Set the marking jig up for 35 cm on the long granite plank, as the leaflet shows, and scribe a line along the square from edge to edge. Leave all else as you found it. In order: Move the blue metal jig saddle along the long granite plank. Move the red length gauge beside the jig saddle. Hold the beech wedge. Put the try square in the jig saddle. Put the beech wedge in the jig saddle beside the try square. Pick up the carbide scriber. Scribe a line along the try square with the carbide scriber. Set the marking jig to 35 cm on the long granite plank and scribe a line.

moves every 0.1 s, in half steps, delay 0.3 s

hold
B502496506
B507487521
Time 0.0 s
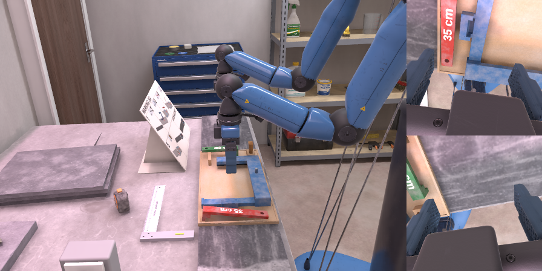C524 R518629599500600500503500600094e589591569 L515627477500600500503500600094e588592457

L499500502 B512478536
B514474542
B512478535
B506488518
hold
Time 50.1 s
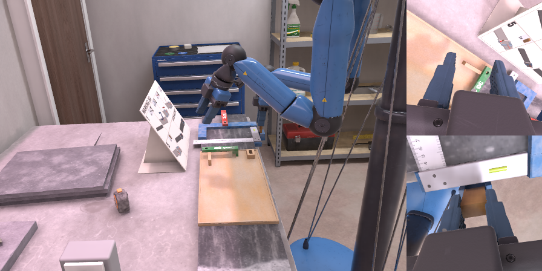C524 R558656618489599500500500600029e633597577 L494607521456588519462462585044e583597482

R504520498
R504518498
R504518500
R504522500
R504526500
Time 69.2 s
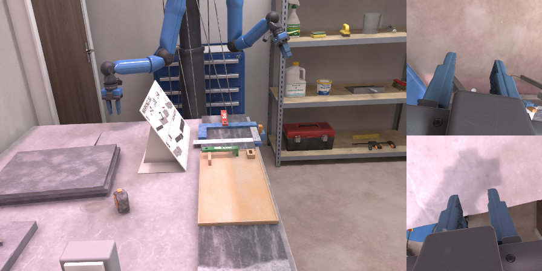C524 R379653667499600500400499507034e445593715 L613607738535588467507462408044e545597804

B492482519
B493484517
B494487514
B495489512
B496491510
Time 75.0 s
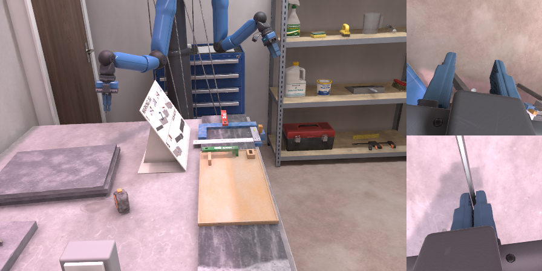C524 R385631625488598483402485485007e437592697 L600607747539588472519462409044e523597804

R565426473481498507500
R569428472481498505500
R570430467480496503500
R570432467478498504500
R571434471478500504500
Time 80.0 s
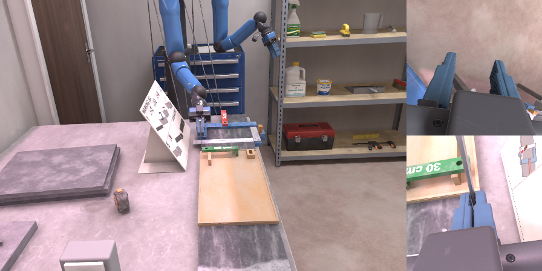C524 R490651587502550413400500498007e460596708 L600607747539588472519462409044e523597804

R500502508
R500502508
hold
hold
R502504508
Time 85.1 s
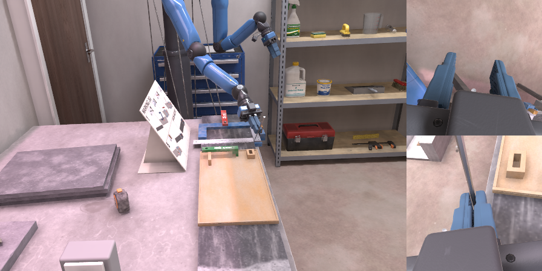C524 R552651588526549417405498469007e488583687 L600607747539588472518462409044e523597804

R482472494502504499500
R478470493504504501500
R479474497511504501500
R480474501517504502500
R474472505524504504500
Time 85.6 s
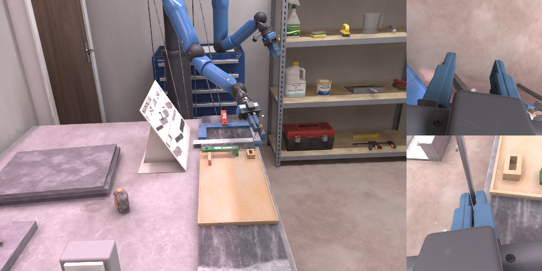C524 R550648587526550417405500470006e485586689 L601607747539588472519463409044e523597805

R469472506528506505500
R464472511531506507500
R459476517533506506500
R457478519533508506500
R458480521533508508500
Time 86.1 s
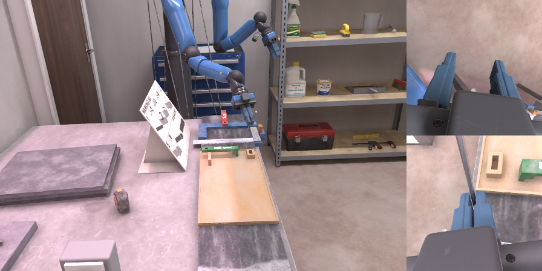C524 R543641588521565427403503475006e480588691 L601607747539588472519462409044e523597804

R458482521533508508500
R457482519533508506500
R457480519533508506500
R457480519533508508500
R457482519533508508500
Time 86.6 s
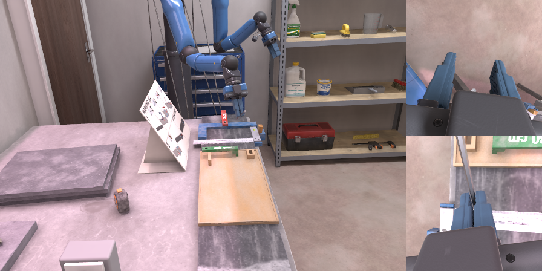C524 R531635594512586450402504482006e478588688 L600607747539588472519462409044e523597804

R457478519533508508500
R458478523533508506500
R464480520531508507500
R469484514524506506500
R476486510518506506500
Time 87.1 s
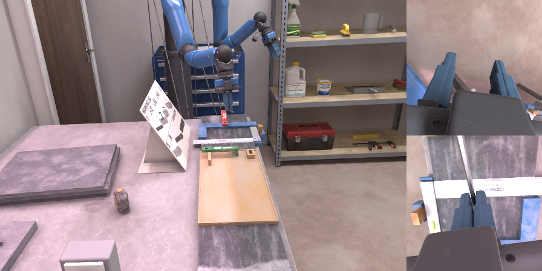C524 R520629599505597478401503489006e478584681 L600607747539588472519462409044e523597804

R482490509513504503500
hold
hold
R500500500501500502500
hold
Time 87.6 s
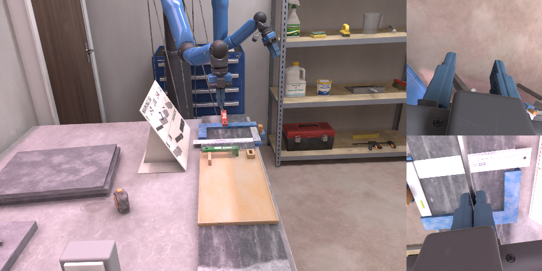C524 R512625604501600499400501494006e478581675 L600607747539588472519462409044e523597804

hold
R488490495496498501500
R475480490493496504500
R459472486489492507500
R444466482486490510500
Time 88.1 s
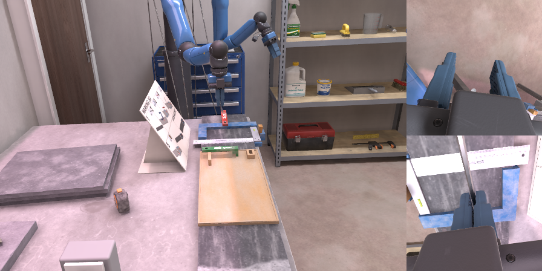C524 R512625604500600500400500494006e478580674 L601607747539588472519462409044e523597804

R430458479480488511500
R422450479479488514500
R414448481479488514500
R409448482479488514500
R405448485479488516500
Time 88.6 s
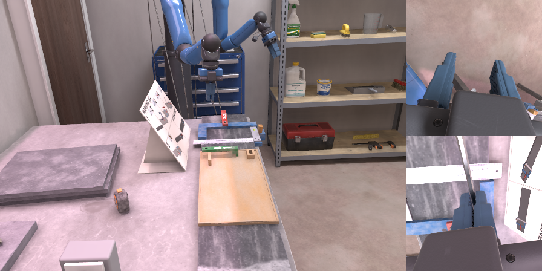C524 R499616599494599487401492486006e474583677 L601607747539588472519462409044e523597804

R404448490481490515500
R404452496483492513500
R405460500485492512500
R404464506486494510500
R402470513488498509500
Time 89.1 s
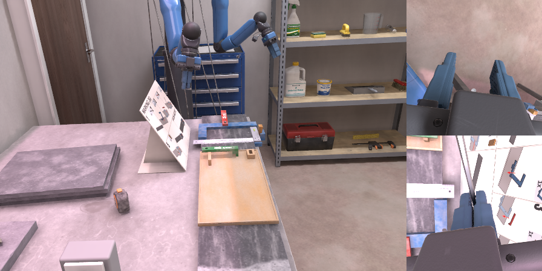C524 R474602595484593467405476478006e466587681 L600607747539588472519462409044e523597804

R401478517491500506500
R402488521495502505500
R404502527499504502500
R406514535502504499500
R410524542504506499500
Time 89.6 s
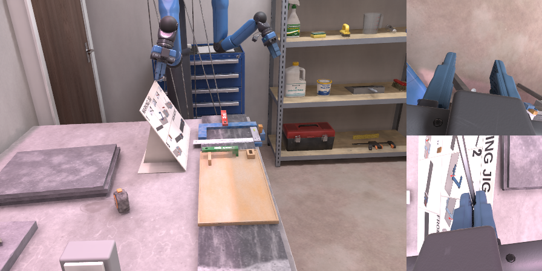C524 R447593597478587455409465477006e457590687 L600607747539588472519462409044e523597804

R416532542505508497500
R418542542509508496500
R420548541511508495500
R426556540513510493500
R429562537514510490500
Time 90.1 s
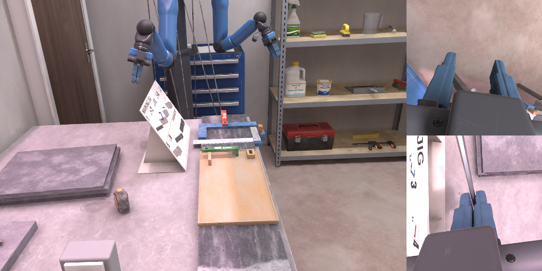C524 R421598607477588458408466481006e449593695 L600607747539588472519462409044e523597804

R429564535514508490500
R429564535513508493500
R433568536513508493500
R437570537514508490500
R441572534514508490500
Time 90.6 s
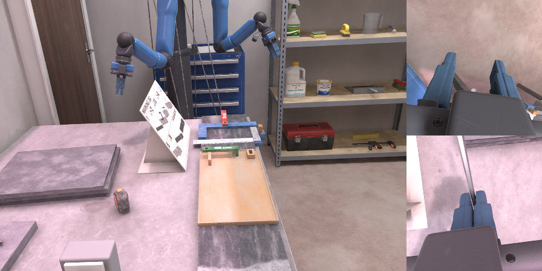C524 R400614618481594471404476485006e444594699 L600607747539588472519462409044e523597804

R442576530514506490500
R443576527514506490500
R443578527514506490500
R444580525513504493500
R450580521511504493500
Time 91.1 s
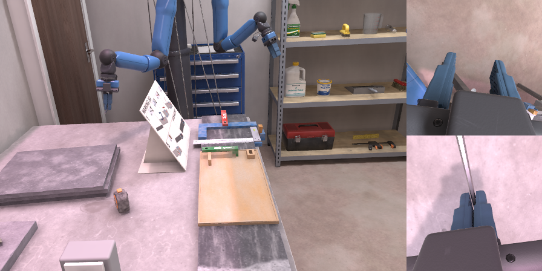C524 R382634627489598485401487489006e437592698 L600607747539588472519462409044e523597804

R457576519509504494500
R467570515509502494500
R475558508505502497500
R483546505504502499500
R490534503
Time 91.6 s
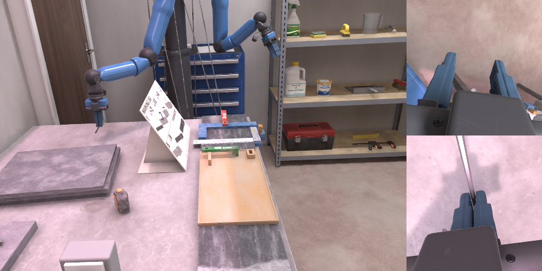C524 R368657634498600497400498493006e425587692 L600607747539588472519462409044e523597804

R496522501500500500500
R499516502
R501514502
R500516500
R500514500500500500522
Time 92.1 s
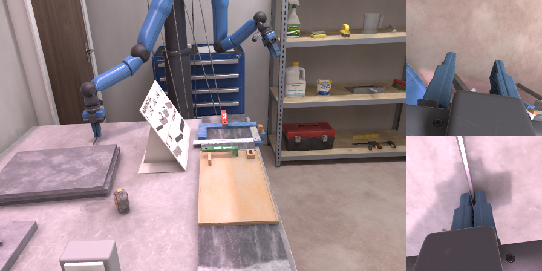C524 R363670636500600500400500494006e418581686 L600607747539588472519462409044e523597804

R499508498
hold
hold
hold
hold
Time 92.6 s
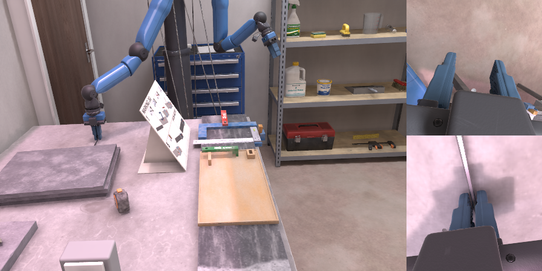C524 R363673636500600500400500494016e416580685 L601607747539588472519462409044e523597804

hold
R502490501
R503472503
R503456505
R511446512500500500522
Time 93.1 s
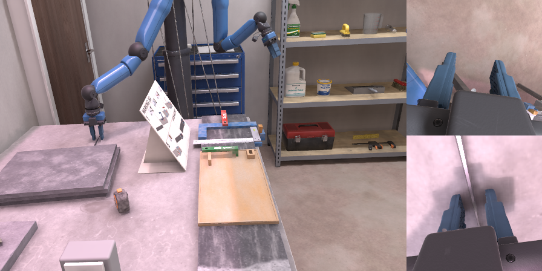C524 R363673636500600500400500494028e416579685 L600607747539588472519462409044e523597804

R527444526
R542446541
R553450552
R558454555
R550462549
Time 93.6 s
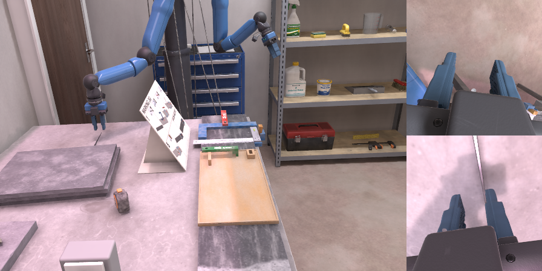C524 R368660640500600500400500494035e424586692 L600607747539588472519462409044e523597804

R542470541
R533478531
R522484521
R511492510
hold
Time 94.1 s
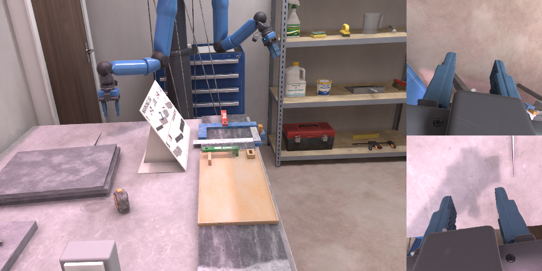C524 R381649653500600500400500494050e439594707 L601607747539588472519462409044e523597804

hold
hold
hold
hold
hold
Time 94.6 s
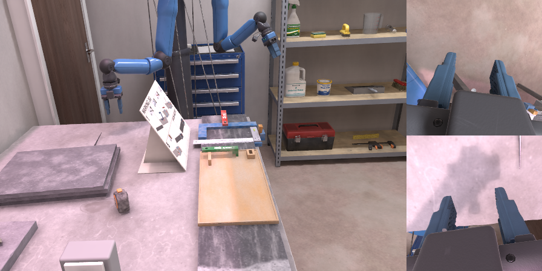C524 R383647655500600500400500494050e442595709 L600607747539588472519462409044e523597804

hold
hold
hold
hold
hold
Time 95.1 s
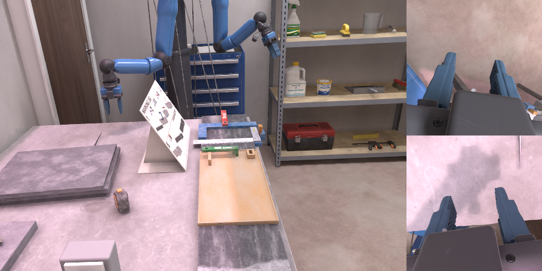C524 R383647655500600500400500494050e442595709 L600607747539588472519462409044e523597804

done
